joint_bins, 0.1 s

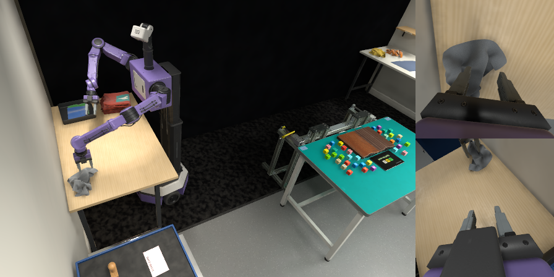R joints 124 52 41 126 -88 -19 14, 473 -81 1012, 35 62 -70, 87 -49 0, 44. L joints 94 26 49 53 99 74 -99, 637 281 881, 0 0 -100, -99 12 0, 60. Torso joints 811. Base. Camera 761 1651 2219, -47 -60 -65, -83 56 8

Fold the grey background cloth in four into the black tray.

123 131 130 129 127 138 117 120 126 127 128 126 128 127 127 163 128 128 128 128
